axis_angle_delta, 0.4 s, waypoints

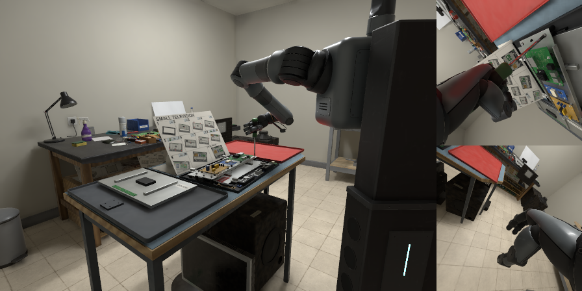R 469 -517 183, 0 0 -100, 84 54 0, 63, tips 16 7 123, 27 86 125, 6 86 125, -16 86 121. L 518 334 170, -60 77 -21, -78 -50 38, 0, tips 23 -35 94, 25 -41 68, 6 -39 66, -13 -36 59. Base. Camera -683 453 370, 98 1 -22, 1 -100 -1

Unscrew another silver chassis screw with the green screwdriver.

right position: 0.0 0.1 0.1; rotation: -0.50 -0.54 0.67 0.1; gripper: 6.2; thumb: 0.0 0.1 0.0; index: 0.0 -0.1 0.0; middle: 0.0 0.1 0.0; ring: 0.0 0.0 0.0
left position: -1.6 -1.4 0.0; rotation: 0.01 0.00 1.00 17.8; thumb: 0.0 -0.1 -0.1; index: 0.0 0.0 -0.1; middle: 0.0 -0.2 -0.5; ring: 0.0 -0.1 -0.1
base: 0.0 0.0 0.0
